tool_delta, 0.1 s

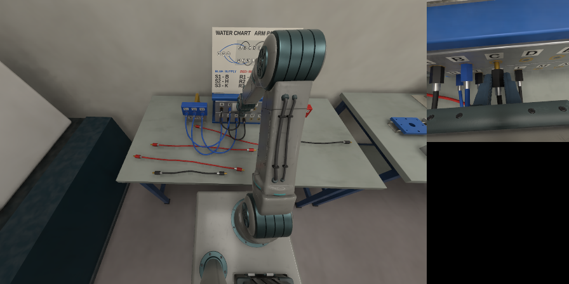R 151 592 631, 2 82 57, 100 0 -2, 18. Base. Head 0 55. Camera 1538, 0 82 57, 100 0 0

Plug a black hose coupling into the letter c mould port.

R503500502500500500482 B500500500 E500500
